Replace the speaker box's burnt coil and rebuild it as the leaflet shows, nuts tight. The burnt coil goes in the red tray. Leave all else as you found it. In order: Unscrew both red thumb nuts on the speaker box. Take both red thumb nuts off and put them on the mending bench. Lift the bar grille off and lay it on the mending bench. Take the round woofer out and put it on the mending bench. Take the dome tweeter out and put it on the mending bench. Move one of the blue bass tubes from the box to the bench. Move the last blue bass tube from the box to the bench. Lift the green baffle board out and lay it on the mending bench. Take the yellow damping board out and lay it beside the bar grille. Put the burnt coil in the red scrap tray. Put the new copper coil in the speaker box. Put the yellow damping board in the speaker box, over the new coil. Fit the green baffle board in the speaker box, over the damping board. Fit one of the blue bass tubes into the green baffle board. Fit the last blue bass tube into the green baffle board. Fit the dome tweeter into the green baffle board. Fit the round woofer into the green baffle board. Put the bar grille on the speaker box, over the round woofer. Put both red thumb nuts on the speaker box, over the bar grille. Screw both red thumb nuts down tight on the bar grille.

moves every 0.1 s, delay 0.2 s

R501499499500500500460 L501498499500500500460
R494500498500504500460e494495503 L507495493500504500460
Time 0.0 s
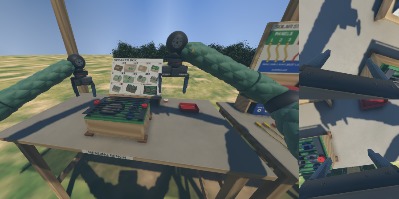C525 R529546369500600500600500492110e637545336 L394567407500600500600500492110e329564312

R483501496500511500460e491483503 L517490483500511500460e502495501
R475501495500516500460e488473503 L525485476500516500463e501490501
R473501495501517500476e486470503 L527483473500517500500e502489503
R472502496501517501500e485471503 L529483472500518500500e503490504
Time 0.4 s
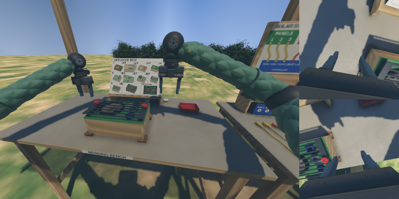C525 R522547369501600500598499479049e635537336 L400564401500600500598500479045e329561311

R473502496500517501500e483472503 L530484472500518500500e503490504
R474502496500518501500e482471502 L530485473500518500500e504490505
R473502496500518501500e480469501 L530483473500519500500e505489506
R473501496500517501500e478474503 L529483472500519500500e504485505
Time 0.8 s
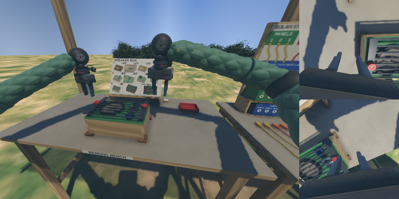C525 R510548367500600500589500454046e628523336 L412558390500600500589501453046e329556312

R473501496500517500500 L527484473499517500500e503481503
R475502496501516500500 L524486477499515499500e503477501
R478502496501514501500 L520488481500513499500e503479500
R485500497500510501500 L514491487500509500500e502488501
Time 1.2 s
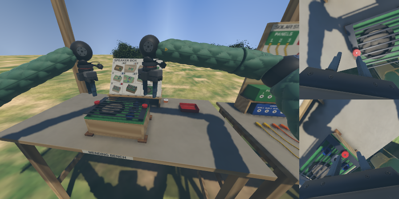C525 R498550366501600500574499433046e619514338 L423552379500600500573500432046e330548312

R494499498 L506495494e502495502
Le501501502
L501499499
hold
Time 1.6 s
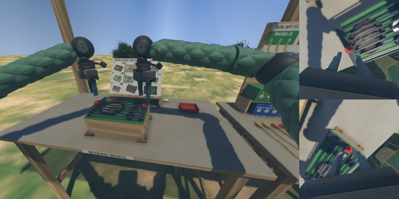C525 R494550366500600500568500426046e616512339 L426550376500600500568500426046e330543312

hold
L501498498
R502497498 L502497498
R502497497 L502497498
hold
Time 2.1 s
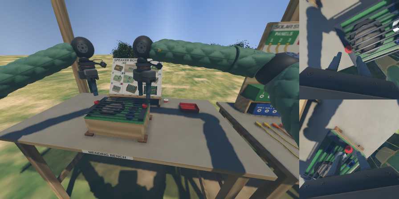C525 R494550366500600500568500427046e616512339 L427550376500600500568500426046e330543312

hold
hold
R501499499500514500500 L501501500500508500500e499498499
R501500499500528500500 L501503500500518500500e499493497
R501500499501540500500 L501502499500533500500
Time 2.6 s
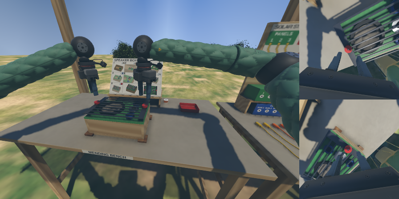C525 R494550366500600500566500425046e616512338 L427550376500600500567500426046e330542311

R501500499501548500500 L501501499500547500500
R501500500500552500500e497482493 L501500500500554500500e502508505
R501501500500553501500 L501500500500555500500
R501500499500553500500e496481492 L501500499500554500500
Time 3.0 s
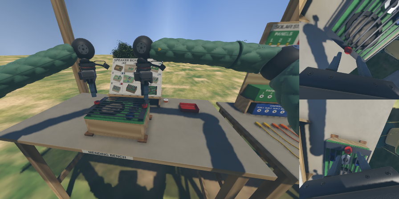C525 R494551366500600500509500400046e616504335 L427552376500600500517500401046e330543311

R501500499500553500500 L501500499500555500500
R500500499500553500500 L501500499501556500500e502507504
R501501499500552500500 L501500499501554500500
R501500499501554500500e492478489 L501500499500555500500
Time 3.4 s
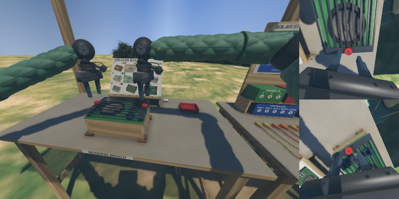C525 R494552366500600500435500424046e616495330 L427552376500600500439500421046e330546312

R501500499501553500500 L501501500500556500500
R501500499500553500500e490477489 L501500500500556500500e503507505
R501501499500553500500 L501500500500553501500
R501500499500553500500 L502500499500545500500e500494499
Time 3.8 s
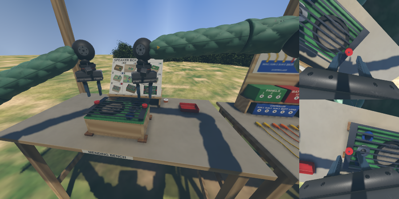C525 R494552366500600500400500493046e613484324 L427553377500600500400500492046e331549314

R501500499500552500500 L502501499500535500500e497483493
R501500499500552500500 L500498499501520500500
R501500499501551500500e482476486
R501501500500544500500 L501499499e501499501
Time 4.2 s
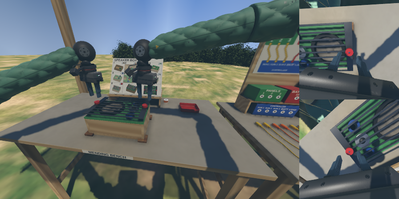C525 R494553366500600500425500567046e609473317 L427554377500600500414500550046e330544312

R501500500500535500500 L501498499500500500500
R501500499500518500500
R501498498500506500500
hold
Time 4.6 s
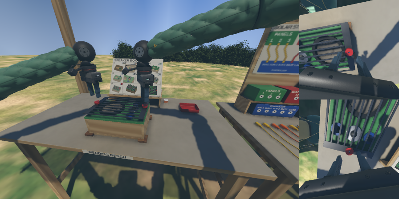C525 R495554367500600500475500597046e604465311 L427554377500600500415500552046e330544311

hold
R501509499 L501509499
R501519500501499500500 L500519499
R501522500 L500521499
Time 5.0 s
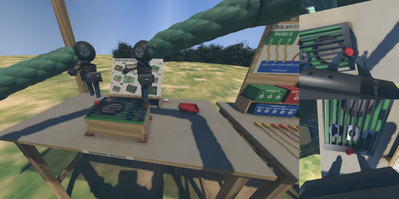C525 R494554366500600500477500597046e604465312 L427554377500600500415500552046e329544311

R500518499 L501517499
R501513498 L502512498
R501508499 L502508498
L501503499
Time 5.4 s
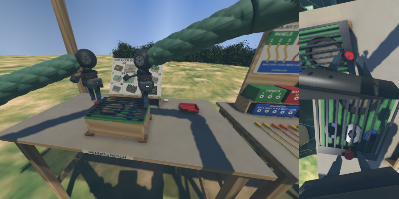C525 R494564367500600500476500597046e603468314 L427564377500600500415500552046e328548310

R501500498
hold
R501499499500500500464 L501498499500500500464
hold
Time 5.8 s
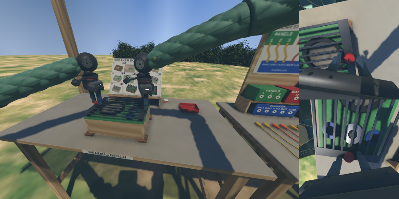C525 R494565367500600500476500597046e603468315 L427565377500600500415500552046e328548310

hold
hold
hold
hold
